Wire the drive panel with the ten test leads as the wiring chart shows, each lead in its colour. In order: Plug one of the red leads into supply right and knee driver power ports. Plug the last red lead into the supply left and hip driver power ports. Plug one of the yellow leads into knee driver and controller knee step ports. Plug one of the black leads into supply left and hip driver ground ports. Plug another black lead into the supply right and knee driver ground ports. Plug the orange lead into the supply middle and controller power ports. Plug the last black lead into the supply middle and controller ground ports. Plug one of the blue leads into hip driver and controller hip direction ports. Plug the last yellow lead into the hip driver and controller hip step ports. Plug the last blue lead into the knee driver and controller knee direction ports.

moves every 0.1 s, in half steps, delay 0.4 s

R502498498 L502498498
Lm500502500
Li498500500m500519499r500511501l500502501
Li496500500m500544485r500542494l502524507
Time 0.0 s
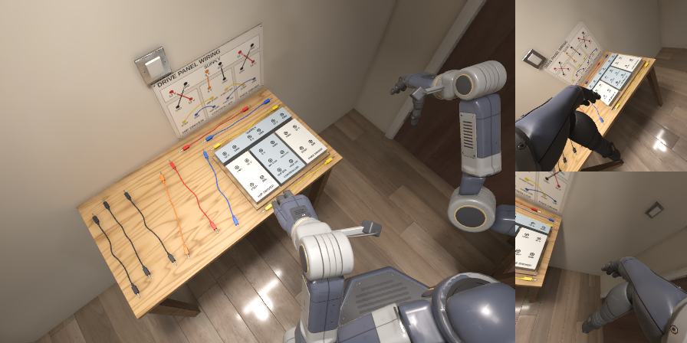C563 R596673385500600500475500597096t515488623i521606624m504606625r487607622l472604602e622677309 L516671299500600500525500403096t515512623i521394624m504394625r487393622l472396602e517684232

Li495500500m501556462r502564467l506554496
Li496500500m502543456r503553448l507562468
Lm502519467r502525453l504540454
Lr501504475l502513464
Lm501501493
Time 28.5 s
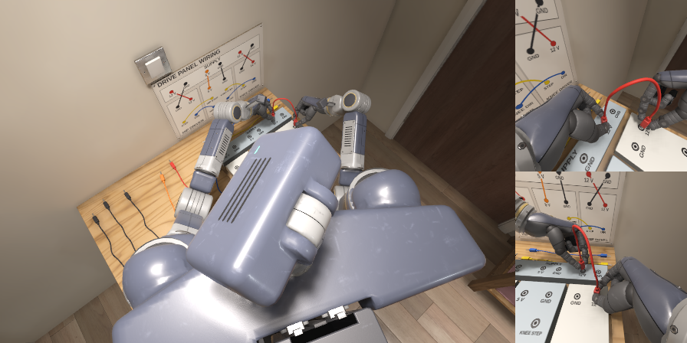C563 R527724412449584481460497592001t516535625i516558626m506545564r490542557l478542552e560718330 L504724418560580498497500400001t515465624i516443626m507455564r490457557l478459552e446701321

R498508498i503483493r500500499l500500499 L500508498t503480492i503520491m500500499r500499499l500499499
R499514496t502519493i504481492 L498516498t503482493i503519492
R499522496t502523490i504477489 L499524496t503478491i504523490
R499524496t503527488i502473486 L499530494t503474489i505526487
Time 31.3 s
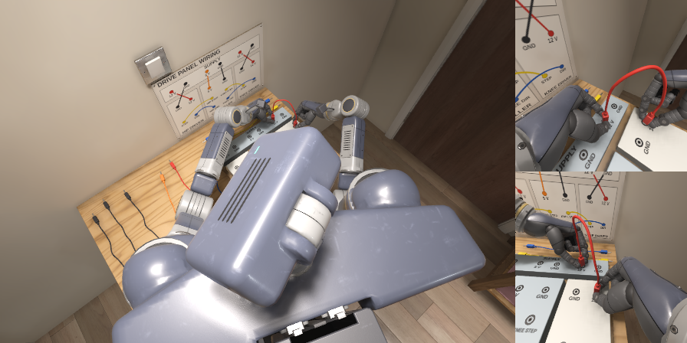C563 R527729411449584482461495592000t516537624i516557625m506545562r490543556l478542550e559719327 L504729418560580498497499400002t516464623i517440626m507455562r490456556l478458551e447702320

hold
L500492498500504502500t500502501m500500502r500501502l500501501
L502486498499510504500t499503501i499499500m500501507r500502505l501503503
L504484501499512504500t499503501m500500505r500501504l501503504
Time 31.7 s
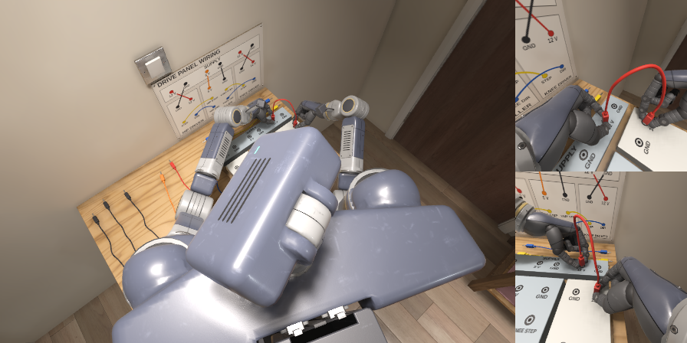C563 R527729411449585483461495592000t516537624i516557625m506545562r490543556l478542550e559719327 L504729418560580498497499400004t516466622i516438625m507455562r490456556l478458551e447702320

L504484501499512504500t499499501i499502500m500501510r500502509l501502508
L500488498499508504500i500503500
L500492498500504502500t500497501i501504501
Lt500496500i500504500
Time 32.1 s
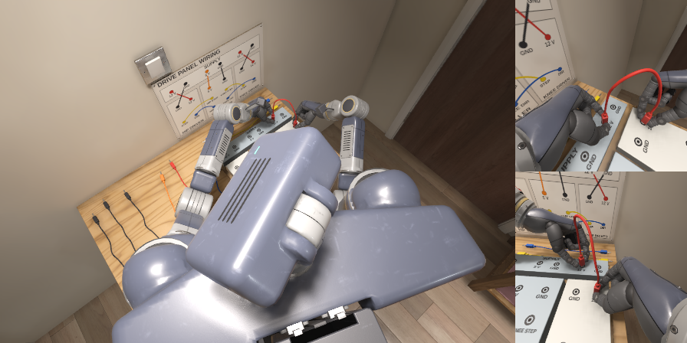C563 R527729411449585483461495592000t516537624i516557625m506545562r490543556l478542550e559719327 L504727418558581495492499400006t516468623i516437625m507456566r490458559l478460553e447701321

Lt500496500i501505500
L498500498t500495500i500502500
Lt500497499i501506498m500500499r500500499
Rt506534482 Lt501490497i502512496m500500497r500500497l501500498
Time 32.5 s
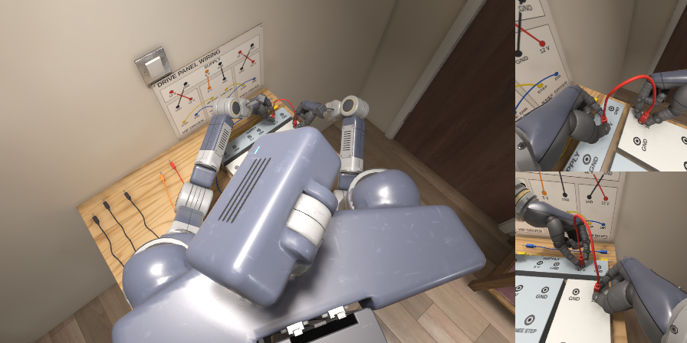C563 R527729411449585483461495592000t517537624i516557625m506545562r490543556l478542550e559719327 L505725418556582491487498401003t515466624i516440626m507456574r490459566l478461560e447698324

Lt501485494i503518493
Lt502484494i503518493m500500497r500500497l501499497
Lt502483494i503518493m500500497r500500497l501499497
R497510493t505531485i507466481 Lm500500497
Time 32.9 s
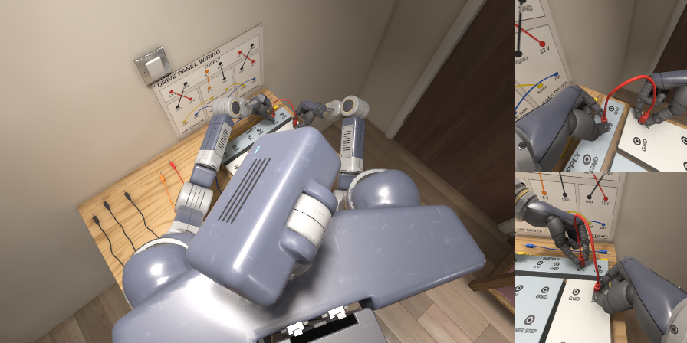C563 R527729411449585483461495592000t517537624i516557625m506545562r490543556l478542550e559719327 L505725418556582491487498401001t515465625i516441626m507456574r490459566l478461560e447698324

R499502496t504526488i506470485 Lm500500497r500500497l500500498
R499496496t503519493i504478491 Lm500500497r500500497l500500498
R499496496t501507498i501492498
R499496496t501500500i501500500 Lm500500497r500499497l500499498
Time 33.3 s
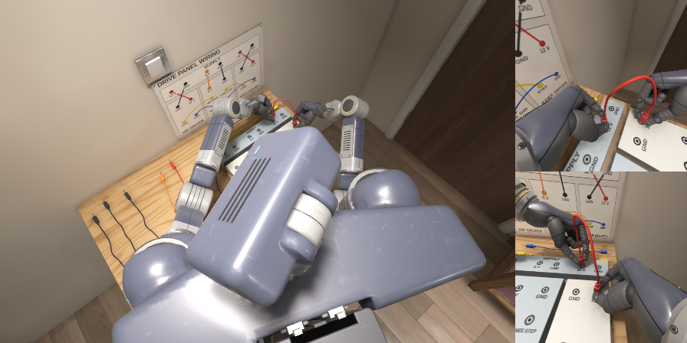C563 R527729411449585483461495592000t517537624i516557625m506545562r490543556l478542550e559719327 L505725418556582491487498401000t515464624i516442626m507456570r490459562l479460556e447698324

Rt501499500i500502500
Rt501497499i500503499 Lm500500497r500499498l500499498
Rt501496499i500503499
Rt500496500i500503499m500499505r500498504l500498504 Lm500499498r500499498l500499499
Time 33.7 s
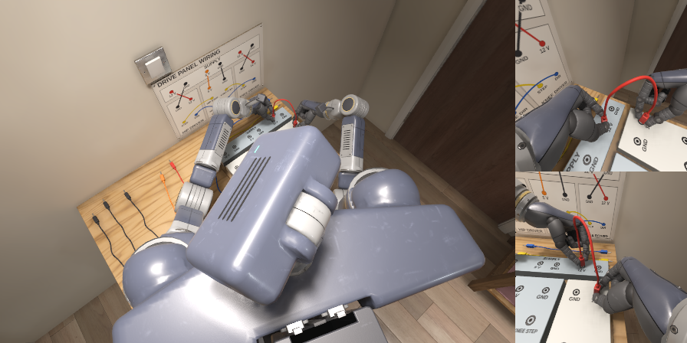C563 R527729411450585482461496592000t516536624i516558626m506545562r490543556l478542550e559719327 L505726418556582491487498401000t515464624i517442626m507456567r490460559l479460554e447698324

Rt499497501i499503500m500499504r500499504l500499503
Ri499501500m500499508r500498507l501498506
Rm500500505l501499503
Rr500500504l500500502
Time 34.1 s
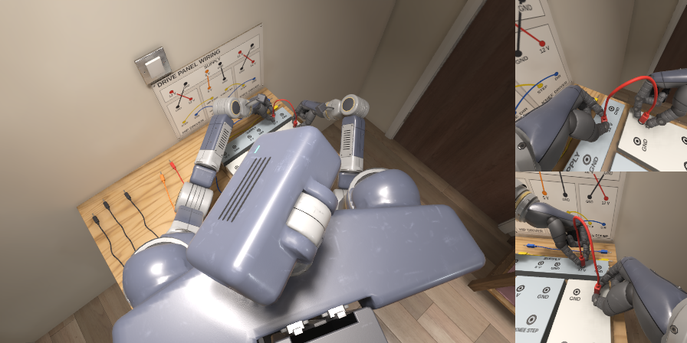C563 R527729411450585482461497592005t516533623i516562625m506545562r490543556l478542551e559719327 L505726418556582491487498401000t515464624i517442626m507456564r490459557l478459552e447698324

R498494498498500502500m500500502r500500502l500500502
R496490497495500503500t499505500i500497500m500500504r500500503l500500503
R496486499493500503500i500496500l501499503
R498484500491500503500t500505500
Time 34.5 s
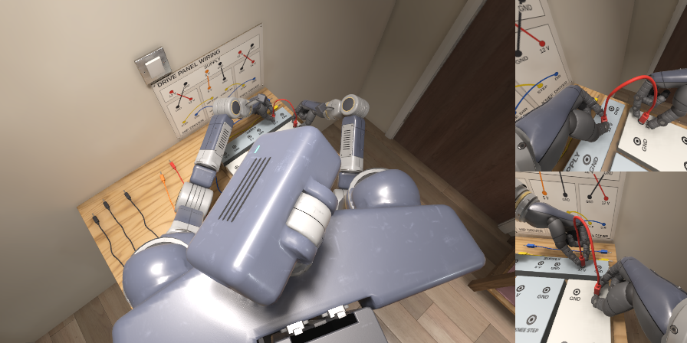C563 R527729411450585482461497592008t516530624i515564625m507544570r490540563l479539556e559719327 L505726418556582491487498401000t515464624i517442626m507455563r490458556l478458551e447698324

R498488498493500503500t500505500i500496500
Rt500505500i500496500
Rt500503499i500497499
Rt501509497i501491497m500500498r500500498l500501499
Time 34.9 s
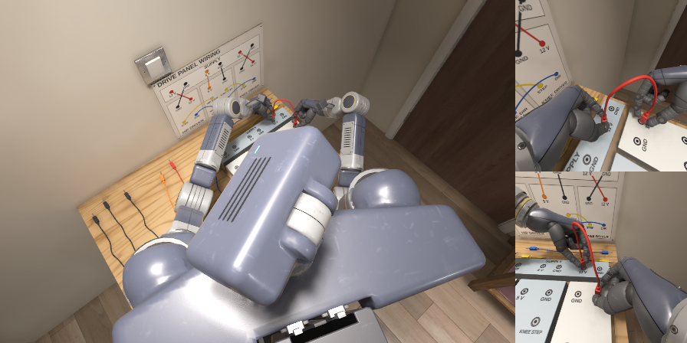C563 R526726411448583478461500592003t515534625i515561625m507544574r490541566l479539559e559718329 L505726418556582491487498401000t515464624i517442626m507455563r490458556l478458551e447698324

Rt502515494i503485494m500500497r500500497l501500497
Rt502517494i503484494
Rt502517494i503483494m500500497r500500497l501500497
Rm500500497r500500497l501500497
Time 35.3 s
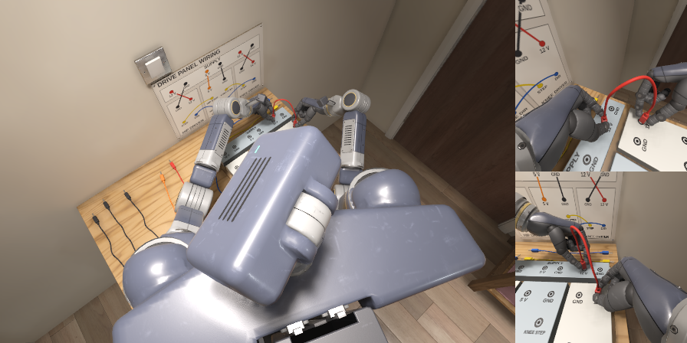C563 R526726411447582476461501592001t515536625i515560626m507544574r490541566l479539559e560718330 L505726418556582491487498401000t515464624i517442626m507455563r490458556l478458551e447698324

Rm500500497
Rm500500497r500500497l500500498
Rt503521491i503479491m500500497l500500498 Lt504479492i503522491r500499500
Rt505533483i506468483m500500497r500501497l500501498 Lt505466483i506533482m500500501r500499501
